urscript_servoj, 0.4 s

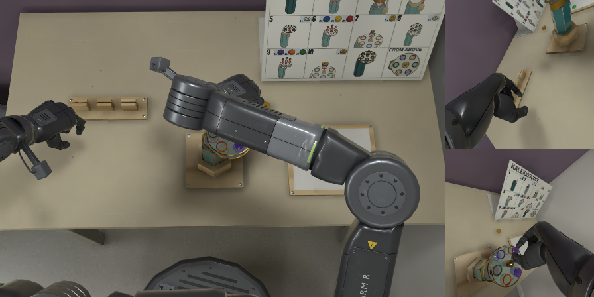R joints 123 -1 -100 84 -93 102 -71, 483 44 246, -7 -7 -100, 85 -53 -2, 5, tips 16 32 124, 16 59 125, 6 45 63, -10 43 56, -22 42 50. L joints 112 99 -102 124 90 -57 -2, 379 385 130, 0 1 -100, -90 44 1, 13, tips 15 -27 125, 15 -67 125, 7 -44 74, -10 -40 66, -21 -39 60. Torso joints 224. Base. Camera 139 -16 1091, 30 7 -95, 25 -97 1
servoj([2.1554, -0.0170, -1.7391, 1.4602, -1.6257, 1.7779, -1.2395]) # right
rq_move(242) # right
set_thumb([0.016, 0.032, 0.124]) # right
set_index([0.016, 0.059, 0.125]) # right
set_middle([0.006, 0.045, 0.063]) # right
set_ring([-0.010, 0.043, 0.056]) # right
set_little([-0.022, 0.042, 0.050]) # right
servoj([1.9485, 1.7317, -1.7818, 2.1647, 1.5700, -1.0022, -0.0270]) # left
rq_move(221) # left
set_thumb([0.015, -0.027, 0.125]) # left
set_index([0.015, -0.067, 0.125]) # left
set_middle([0.007, -0.044, 0.074]) # left
set_ring([-0.010, -0.040, 0.066]) # left
set_little([-0.021, -0.039, 0.060]) # left
set_torso([0.224])
set_base([0.000, 0.000, 0.0000])

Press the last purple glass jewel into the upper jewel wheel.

servoj([2.1026, -0.0860, -1.7216, 1.4217, -1.6596, 1.8002, -1.1942]) # right
rq_move(255) # right
set_thumb([0.018, 0.045, 0.120]) # right
set_index([0.018, 0.047, 0.121]) # right
set_ring([-0.010, 0.044, 0.056]) # right
set_little([-0.021, 0.042, 0.050]) # right
servoj([1.9522, 1.7328, -1.7768, 2.1674, 1.5725, -1.0081, -0.0247]) # left
set_index([0.015, -0.066, 0.125]) # left
set_torso([0.223])
set_base([0.000, 0.000, 0.0001])
